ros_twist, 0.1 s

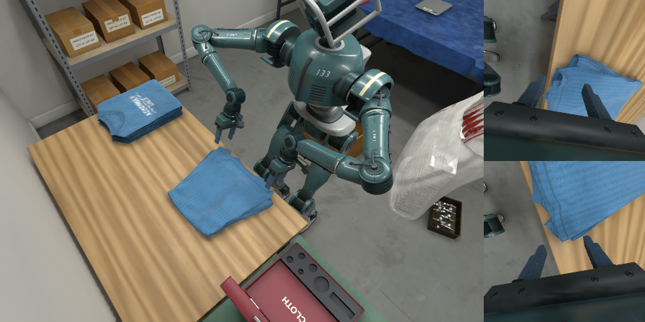R 388 -178 873, 34 0 -94, 94 -1 34, 66. L 380 127 870, 35 -2 -94, 94 1 35, 66. Base. Camera 904 539 1871, -40 -46 -80, -76 65 0

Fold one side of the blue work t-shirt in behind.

right_twist: {linear: {x: -0.006, y: 0.000, z: -0.082}, angular: {x: 0.00, y: 0.00, z: 0.00}}
right_gripper: {position: 0.066}
left_twist: {linear: {x: -0.001, y: -0.009, z: -0.084}, angular: {x: 0.00, y: 0.00, z: 0.00}}
left_gripper: {position: 0.066}
cmd_vel: {linear: {x: 0.000, y: 0.000}, angular: {z: 0.00}}
